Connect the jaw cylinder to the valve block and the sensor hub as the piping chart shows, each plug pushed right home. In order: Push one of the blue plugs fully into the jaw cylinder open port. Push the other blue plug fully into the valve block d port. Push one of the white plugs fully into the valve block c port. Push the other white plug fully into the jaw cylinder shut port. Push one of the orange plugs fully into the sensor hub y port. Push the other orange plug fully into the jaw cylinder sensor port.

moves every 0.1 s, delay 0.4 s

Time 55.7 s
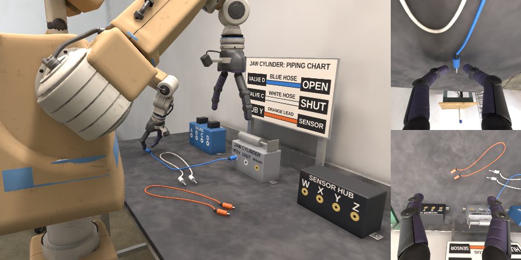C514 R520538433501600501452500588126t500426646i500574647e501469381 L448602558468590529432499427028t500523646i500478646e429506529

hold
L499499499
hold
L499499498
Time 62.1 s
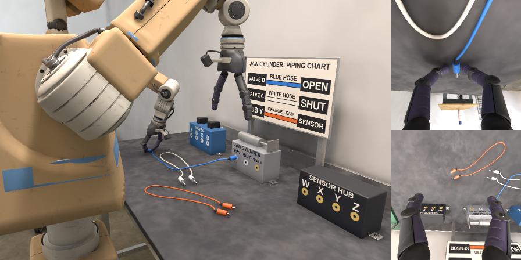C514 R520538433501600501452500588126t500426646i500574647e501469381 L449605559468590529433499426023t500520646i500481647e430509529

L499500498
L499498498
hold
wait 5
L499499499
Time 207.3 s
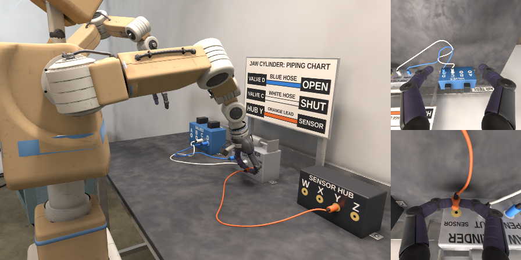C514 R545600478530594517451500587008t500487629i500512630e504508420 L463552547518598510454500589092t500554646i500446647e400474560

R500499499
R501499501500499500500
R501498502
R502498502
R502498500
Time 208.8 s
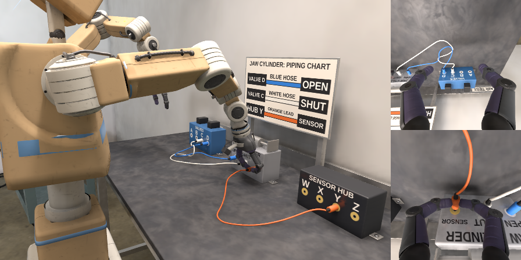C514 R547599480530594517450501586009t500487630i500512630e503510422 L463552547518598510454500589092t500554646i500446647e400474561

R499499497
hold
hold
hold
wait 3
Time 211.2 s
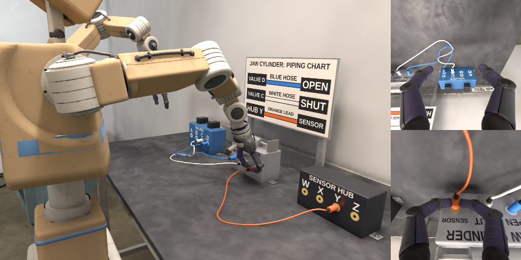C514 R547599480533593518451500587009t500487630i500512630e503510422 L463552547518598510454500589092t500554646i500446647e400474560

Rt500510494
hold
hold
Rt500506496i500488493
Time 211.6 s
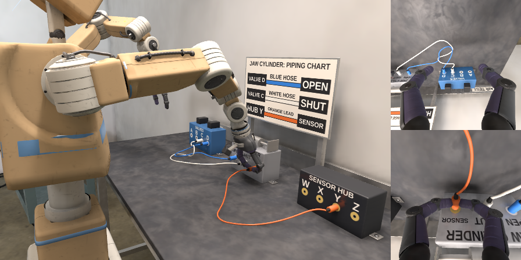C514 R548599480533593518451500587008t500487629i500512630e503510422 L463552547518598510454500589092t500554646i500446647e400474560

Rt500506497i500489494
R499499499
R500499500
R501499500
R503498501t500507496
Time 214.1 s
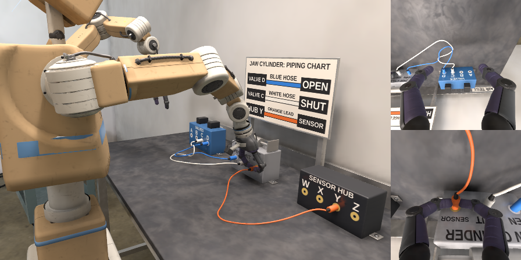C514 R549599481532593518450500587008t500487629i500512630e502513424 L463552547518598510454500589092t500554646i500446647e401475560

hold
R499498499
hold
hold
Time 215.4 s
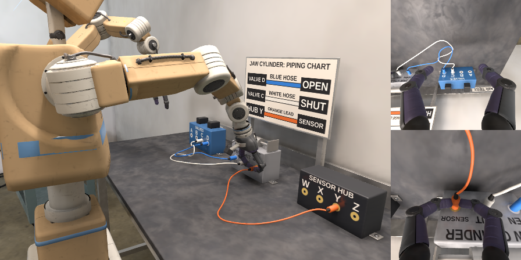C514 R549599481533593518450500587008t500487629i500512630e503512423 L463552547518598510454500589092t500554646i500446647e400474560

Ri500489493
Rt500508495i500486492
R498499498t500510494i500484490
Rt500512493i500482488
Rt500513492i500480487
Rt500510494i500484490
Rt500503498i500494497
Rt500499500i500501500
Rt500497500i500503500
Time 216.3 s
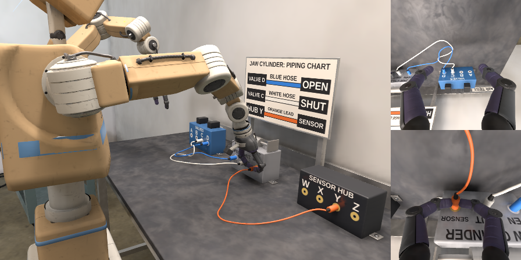C514 R549599481533593519450500587009t500486630i500512630e503512423 L463552547518598510454500589092t500554646i500446647e400474560

Rt500495500i500505500
Rt500494500i500507500
Rt500496500i500505500
Rt500499500
R499498498
R498495497
R497492497
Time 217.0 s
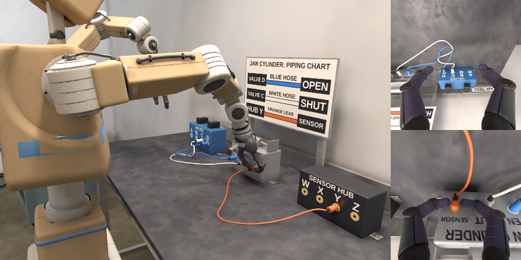C514 R549599481533593518450500587019t500481630i500517630e503512423 L463552547518598510454500589092t500554646i500446647e400474560

R496488496
R494486495
R495484494
R495485496
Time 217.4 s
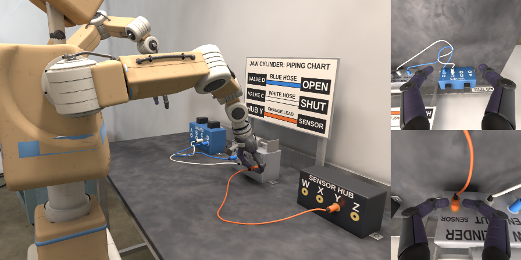C514 R549599481533593519450500587023t500480630i500519630e503511422 L463552547518598510454500589092t500554646i500446647e400474560

R495485496
R495485497
R496487497
R497491498
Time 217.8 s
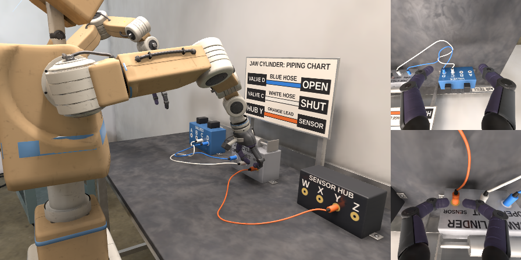C514 R547594480533593519450500587023t500480630i500519630e504507420 L463552547518598510454500589092t500554646i500446647e400474560

hold
hold
R499499498
hold
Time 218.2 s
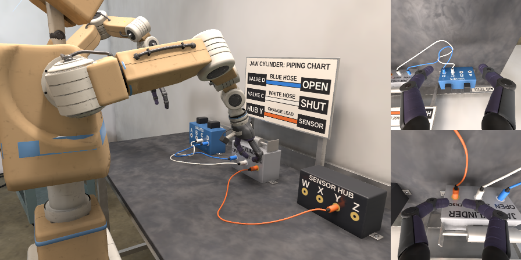C514 R545589479533593519450500587023t500480630i500519630e505503418 L463552547518598510454500589092t500554646i500446647e400474560

R498497498t500497500i500503500
R496489494
R492480489t500495500i500505500
R489469482t500495500i500506500
R485463478t500495500
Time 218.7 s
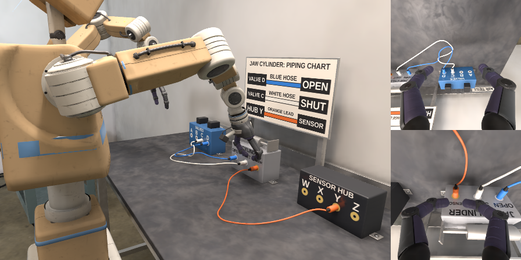C514 R545588479533593519450500587023t500480630i500519630e504503418 L463552547518598510454500589092t500554646i500446647e400474560

R484463475t500494500i500506500e500472475
R484466473t500496501
R485469470498500503500t500493504i500507504
R485473468497501505500t500497501i500504501
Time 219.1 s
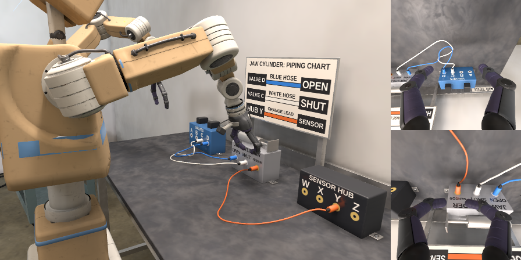C514 R542579474533592519450500587035t500474630i500525631e505497413 L463552547518598510454500589092t500554646i500446647e400474560

R485475465497501506500t500495506i500508508
R485476462497501505500t500495506i500507507e495483471
R486477459497501505500t500491511i500506510e491479469
R486480457497501506500t500496505i500503504
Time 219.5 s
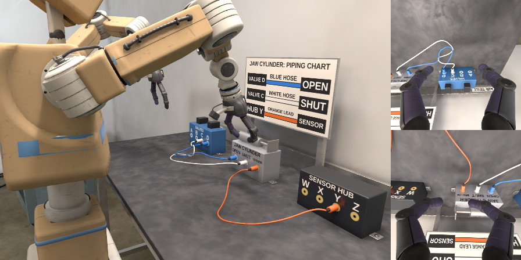C514 R535566463532593518450500587048t500467632i500532633e505486401 L463552547518598510454500589092t500554646i500446647e400474560

R488484459497500506500t500493506i500507506
R490488463497500505500t500498503i500503504e492491474
R492492471497500504500t500492503i500508503
R494495478498501503500t500490501i500509501
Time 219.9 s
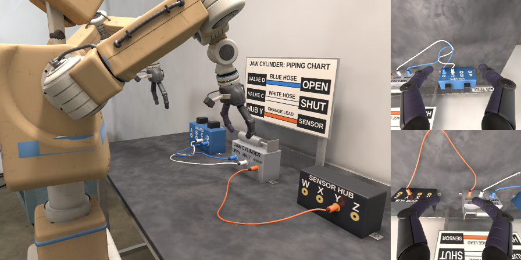C514 R530556448526595515451500587065t500459641i500540642e503479388 L463552547518598510454500589092t500554646i500446647e400475560

R496497487
hold
hold
hold
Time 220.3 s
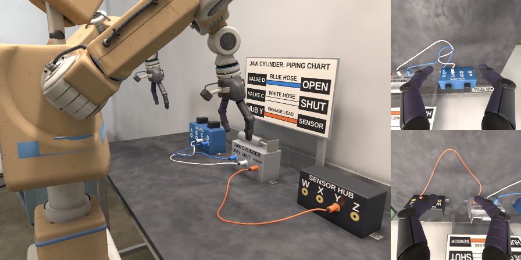C514 R526553434520597512451500587078t500453646i500547646e500475375 L463552547518598510454500589092t500554646i500446647e400475560

hold
hold
hold
hold
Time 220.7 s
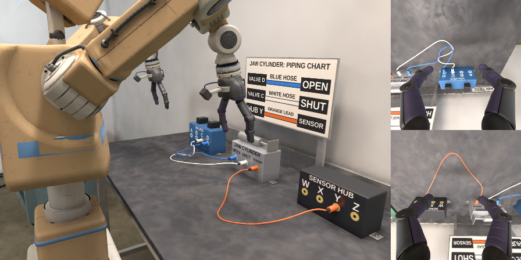C514 R525552432519597511452500588091t500446646i500554646e500475373 L463552547518598510454500589092t500554646i500446647e400475560

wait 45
R499498500
hold
R498499500
hold
hold
hold
hold
hold
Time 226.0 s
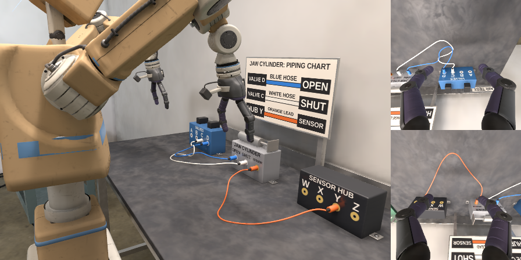C514 R525552433519598511452500588091t500446646i500554646e500475373 L463552547518598510454500589092t500554646i500446647e400475560

hold
hold
hold
hold
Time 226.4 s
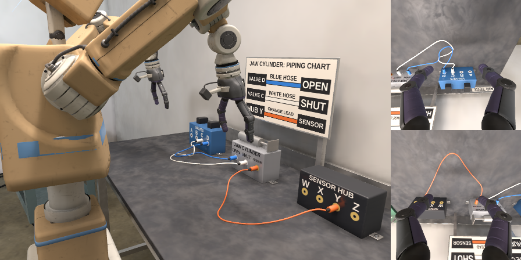C514 R525552433519598511452500588091t500446646i500554646e500475373 L463552547518598510454500589092t500554646i500446647e400475560

hold
hold
hold
hold
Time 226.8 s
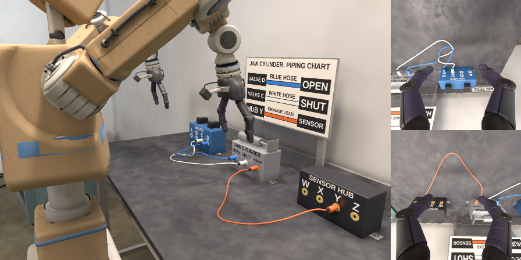C514 R525552433519598511452500588091t500446646i500554646e500475373 L463552547518598510454500589092t500554646i500446647e400475560

done
